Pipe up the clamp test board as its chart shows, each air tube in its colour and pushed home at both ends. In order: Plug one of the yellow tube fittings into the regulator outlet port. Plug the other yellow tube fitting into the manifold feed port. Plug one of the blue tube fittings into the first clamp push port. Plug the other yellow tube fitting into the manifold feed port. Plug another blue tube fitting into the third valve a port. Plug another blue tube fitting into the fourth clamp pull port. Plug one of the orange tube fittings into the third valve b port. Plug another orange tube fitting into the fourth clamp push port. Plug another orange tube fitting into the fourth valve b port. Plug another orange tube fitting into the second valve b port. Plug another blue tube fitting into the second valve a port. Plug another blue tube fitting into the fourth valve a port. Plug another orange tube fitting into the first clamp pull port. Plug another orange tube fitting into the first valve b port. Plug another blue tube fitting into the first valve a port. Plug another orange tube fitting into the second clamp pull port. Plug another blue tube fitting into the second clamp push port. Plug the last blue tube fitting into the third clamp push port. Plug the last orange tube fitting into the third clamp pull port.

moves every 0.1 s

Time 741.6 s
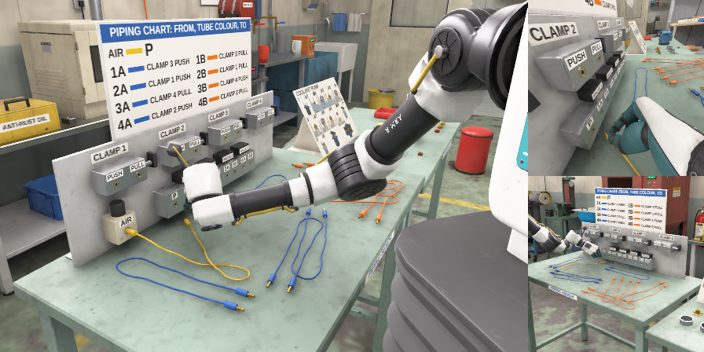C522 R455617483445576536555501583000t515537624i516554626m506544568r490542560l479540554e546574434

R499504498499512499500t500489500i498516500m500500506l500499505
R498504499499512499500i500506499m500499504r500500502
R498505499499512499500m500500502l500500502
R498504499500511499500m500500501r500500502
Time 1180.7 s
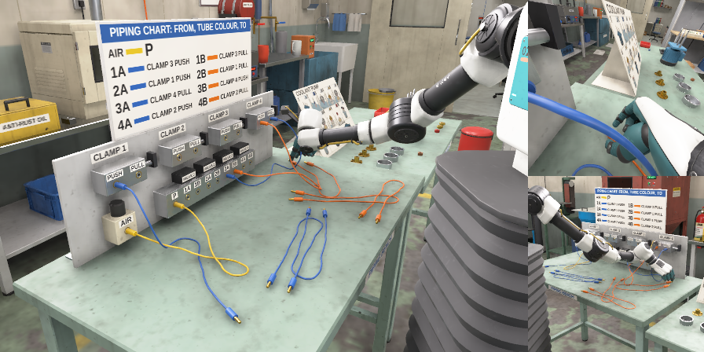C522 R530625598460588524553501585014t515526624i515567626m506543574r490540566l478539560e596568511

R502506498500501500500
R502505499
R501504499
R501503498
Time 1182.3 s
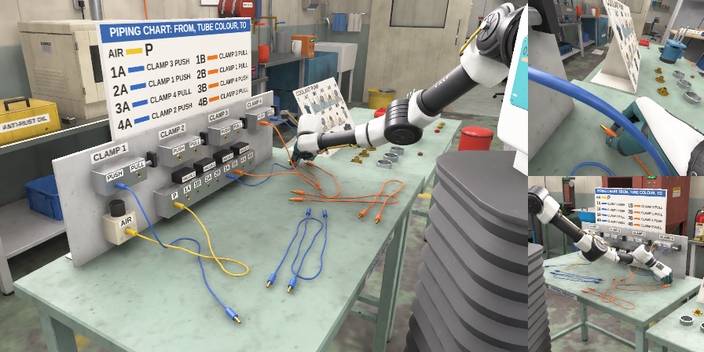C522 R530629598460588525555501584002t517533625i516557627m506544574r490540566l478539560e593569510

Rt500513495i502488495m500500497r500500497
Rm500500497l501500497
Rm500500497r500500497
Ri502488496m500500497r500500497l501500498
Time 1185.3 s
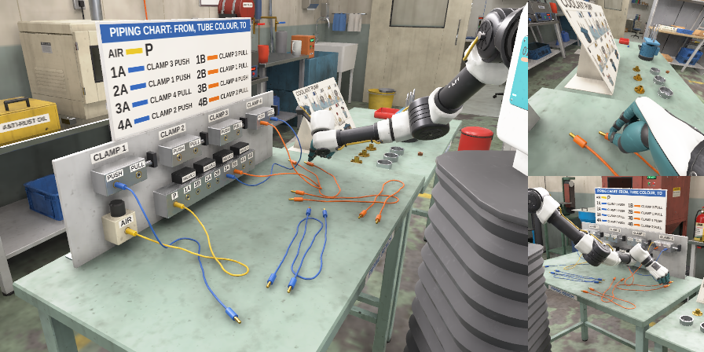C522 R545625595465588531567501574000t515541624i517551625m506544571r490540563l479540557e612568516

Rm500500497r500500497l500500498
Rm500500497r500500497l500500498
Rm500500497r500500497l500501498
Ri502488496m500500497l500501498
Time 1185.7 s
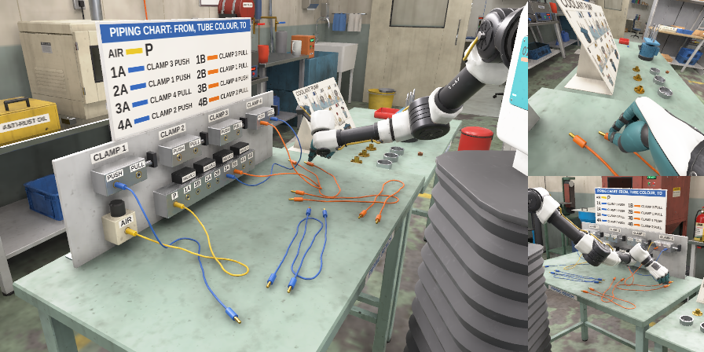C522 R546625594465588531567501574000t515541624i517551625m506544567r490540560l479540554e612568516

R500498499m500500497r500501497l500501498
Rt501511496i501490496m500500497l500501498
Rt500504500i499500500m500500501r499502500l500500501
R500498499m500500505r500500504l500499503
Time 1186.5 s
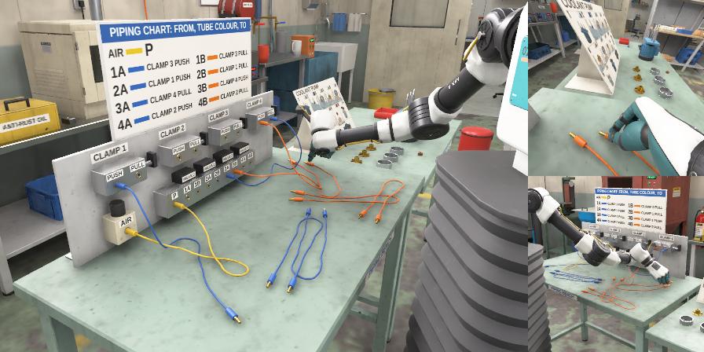C522 R545625595465588531567501574000t515541625i517551626m506544571r490541563l479540557e612568516

Rt501510497i501492498m500500498
Rt501509497r500500498l500500499
Rt501510497r500500499
Rt502513496i502488496m500500498r500501498l500500498
Rt502514495i502487495m500500497r500500497l500500498
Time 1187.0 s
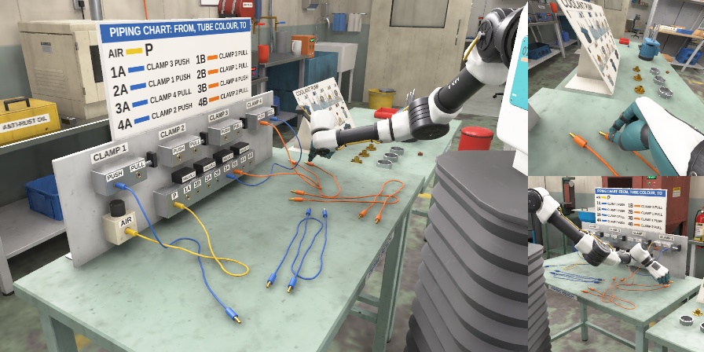C522 R545625595465588531567501574000t515542625i517552626m506544569r490541561l479540555e612568516

R499498500t502513495i502488495r500500498
R495497501t501504498i500496498m500500501r500499501l500500501
R490496502t500492499i498509500m500500506l501499503
R484496503500499500500t501485500i498516501m500499507r500499506l500499505
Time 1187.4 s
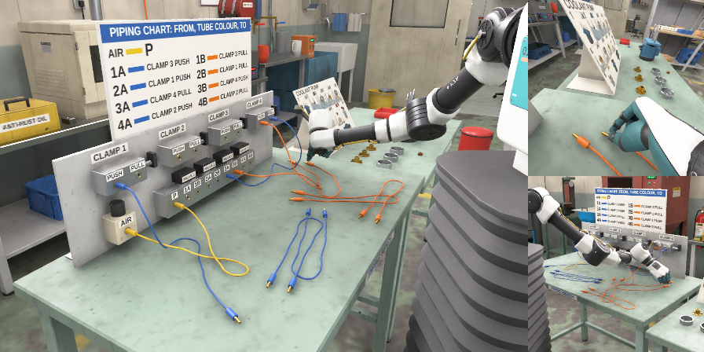C522 R543624595465588531567501574000t515541624i517553625m506544569r490540561l479539555e609568516

R481497503500498500500t500486500i498514500m500500506
R479498503500497500500m500500502r499501503l500500503
R480500503m500500501r500500502
R483503502501499500500t500499500r500500501
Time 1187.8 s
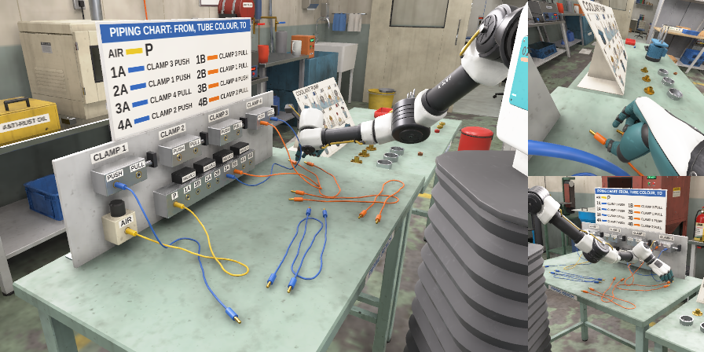C522 R535624597464589530565501576013t515527624i515567625m506543574r490540565l479539559e597569512

R486504501501499500500
R491505500
R496505499
R500505498
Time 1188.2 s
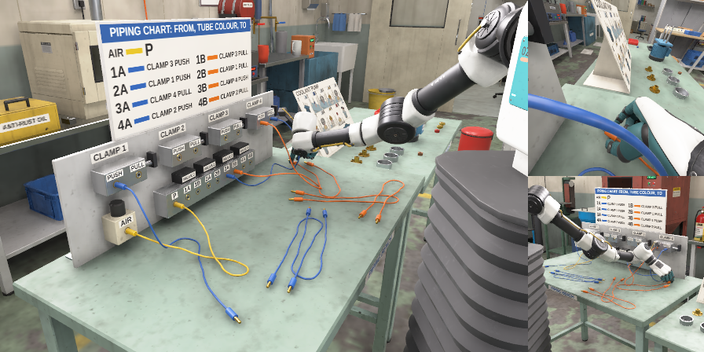C522 R530627598464588530564500577013t515527624i515567625m506543574r490540566l479539560e589567509

R501504499
R501502499
R501501498
hold
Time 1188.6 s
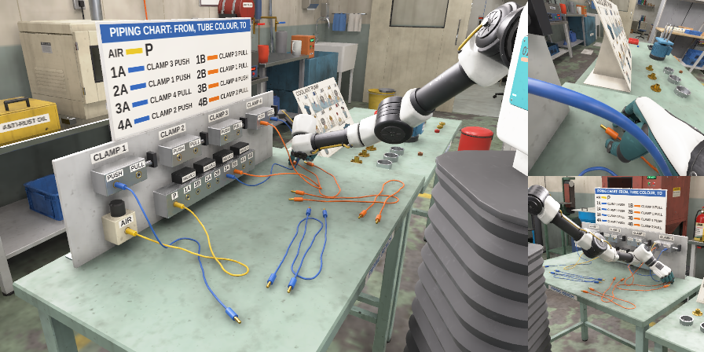C522 R530629598464588530564500577013t515527624i515567625m506543574r490540566l479539560e587567508

hold
Rt500501500i500498500
Rt499504500i500495500
hold
Rt499504500i500495500
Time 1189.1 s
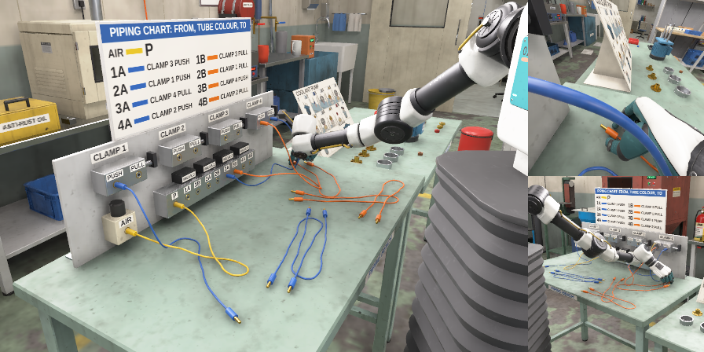C522 R530629598464588530564500577009t516529624i515564626m506543574r490540566l479539560e587567508

Rt499504500i500494500
Rt499504500i500494500
Rt499505500i501494500
Rt499505500i501493500
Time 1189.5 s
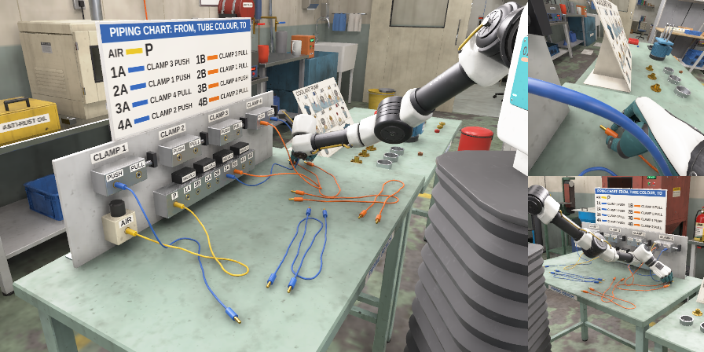C522 R530629598464588530564500577003t516533625i516558626m506543574r490540566l479539560e587567508

Rt499501499i500497499
Rt500505498i501494497m500500499l500500499
Rt500509497i502490496m500500497r500500497l500500498
Rt500513496i502488494l501500497
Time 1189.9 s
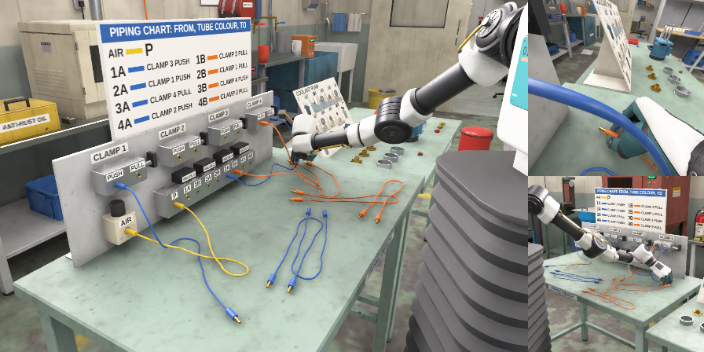C522 R530629598464588530564500577001t516533624i516556626m506543573r490540565l479539559e587567508

Rt500512497m500500497r500500497
Ri502488496m500500497r500500497l501501497
Rm500500497r500500497
Rm500500497r500500497l500500498
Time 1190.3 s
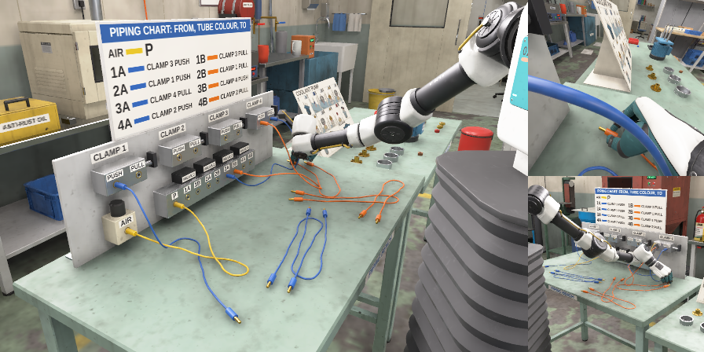C522 R530629598464588530564500577000t516534624i516556626m506543569r490540561l480540555e587567508

Rm500500497r500500497l500500498
hold
Rm500500497r500501497l500501498
R501499498
R501498498
R502496498t501511496m500501498r499501499l500501499
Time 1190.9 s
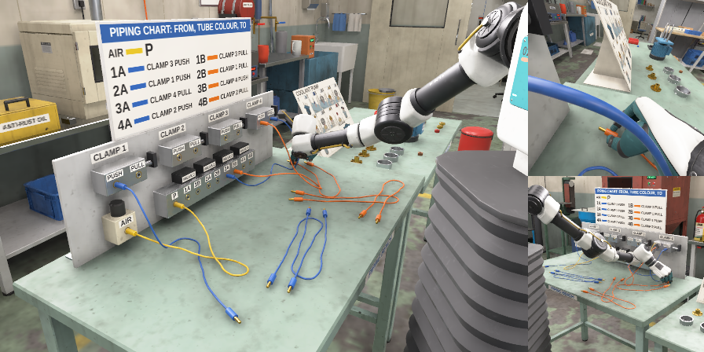C522 R530629598464588530564500577000t516534624i517556626m506544565r491541557l479540552e587567508

R503495497
R504493497t502509497i501491496r499501499
R505492496t501506499i500495498r500502500
R509490495500502500500m500500501r500501501l500500501
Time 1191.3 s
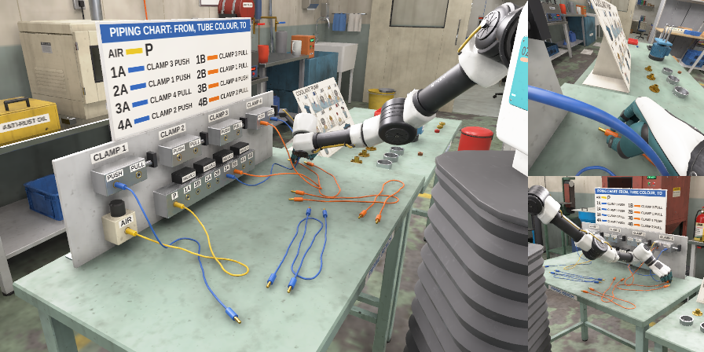C522 R531628598464588530564500577001t516534624i516555626m506545563r490542556l479541551e591568509

R511490494500503500500m500500502r500500502
R513491495500504500500t502506498m500500503l500499502
R514494494500505500500
R514495495500505500500
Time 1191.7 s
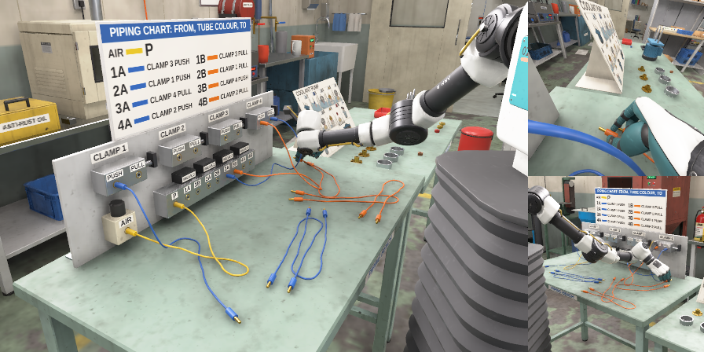C522 R536625596466588532568500573000t516535624i516555625m507545566r490542558l478540553e598569511

R514496495500505500500t499504499r500500501
R514497497500505500500t499502499i501497499
R513498497500505500500t498500501i500499501m500499508r500498507l501499506
R512498498t499501501
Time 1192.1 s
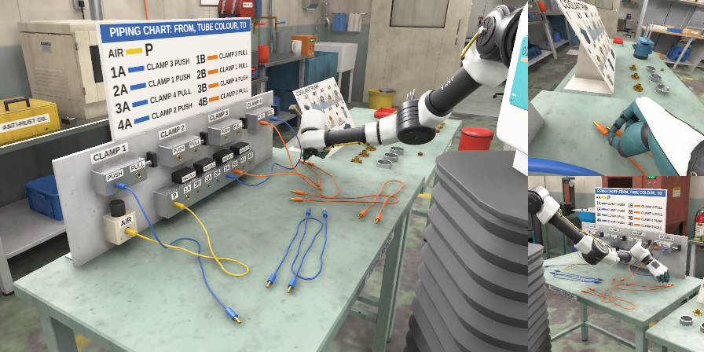C522 R542624595468588534573500568000t516538623i517551625m507544568r490541561l478540555e603570513

R511499498500502500500
R509499499t499503501
R506499499t500504500
R503499499t500504500
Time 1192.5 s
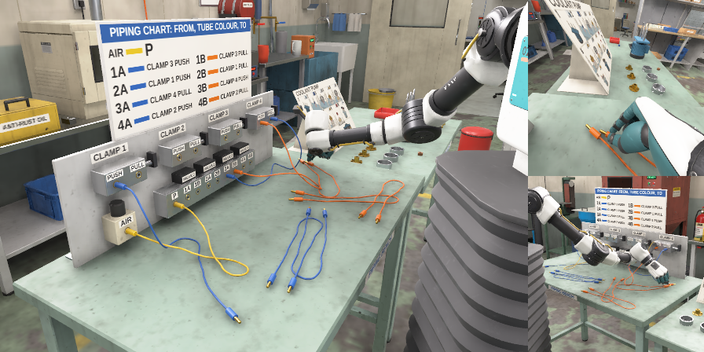C522 R545624595469588535575500567000t515539625i517552626m506544574r490540566l479539559e607569514

Rt500506498i501494498m500500499
Rt501509496i502489496m500500497r500501498l500500498
R500498498t501512495i502486495r500500497
Ri502487495m500500497r500500498l501500498
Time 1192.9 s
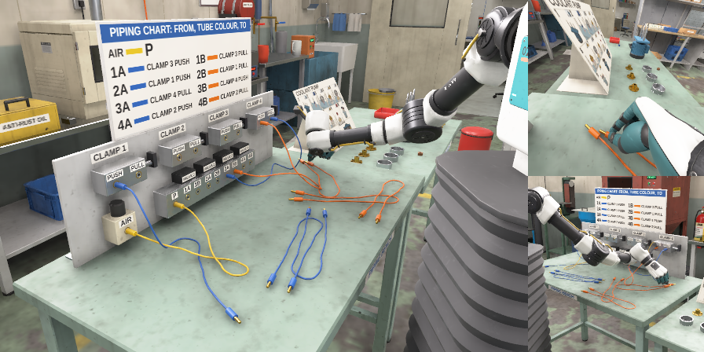C522 R545625594469588535575500567000t515541624i517550625m507544572r490540563l479539558e607569514

R502498497t501508497i502492497m500500499
R504499495500501500500t501499499i500504500m500500501r500500501l500500501
R505500493t500492500i498514501m500500503r500500502l500500502
R507501491500502500500t500491500i497516501m500500503
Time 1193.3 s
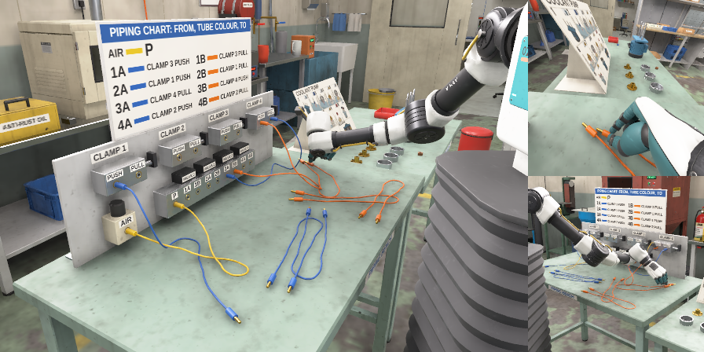C522 R546625593469588535575500566000t515537624i517552626m507544572r490540564l479539558e609569514

R507503491500502500500i498515500r500500502
R505505492500502500500i499506499l500500501
R504506495i500502500
R502505497
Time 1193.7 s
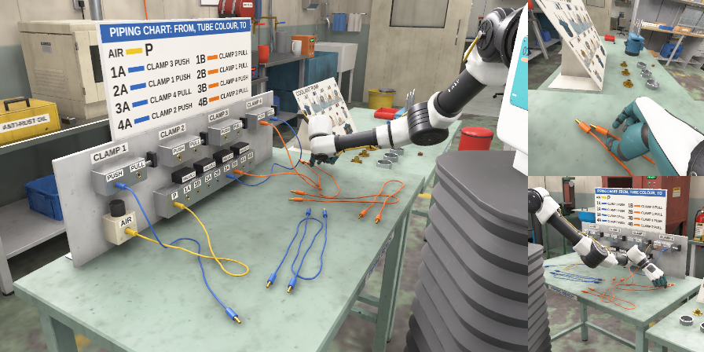C522 R549628590470588536577500564010t515529624i515565625m507544574r490540566l479539560e611571513

R501503498
R500502499
R499501500
R497501503
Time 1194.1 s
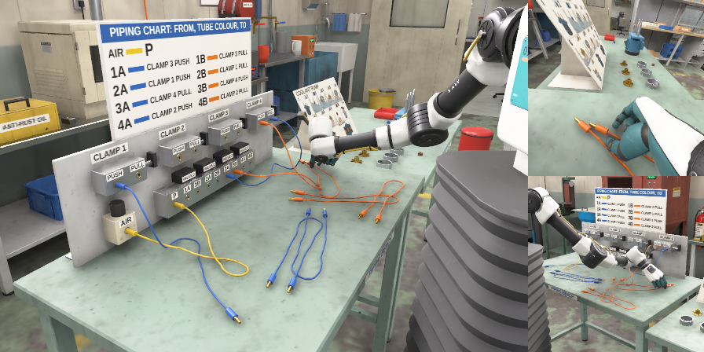C522 R549629590470588536577500564009t515530624i515565626m507544574r490540566l479539560e610571513

R495501505t500499500
R494501506
R494500506
R495500505
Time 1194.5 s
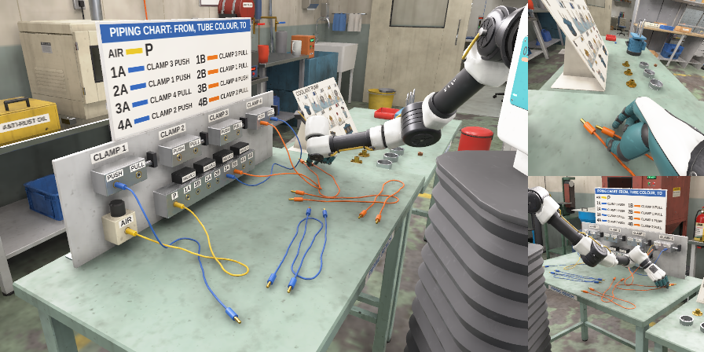C522 R546629593470588536577500564009t515530624i515564626m507544574r490540566l479539560e605571512

R497500503t499498501
hold
hold
hold
R500501500t499501500i500497500
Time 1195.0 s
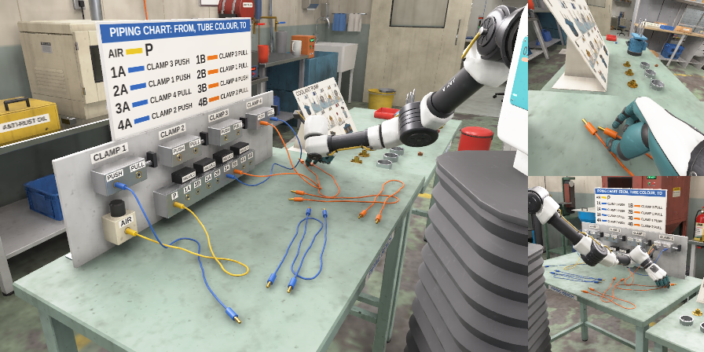C522 R546629594470588536577500564009t515530625i515565626m507544574r490540566l479539560e604571512

Rt500505500i501494500
R500501500
Rt500506500i501494500
Rt499506500i500494500
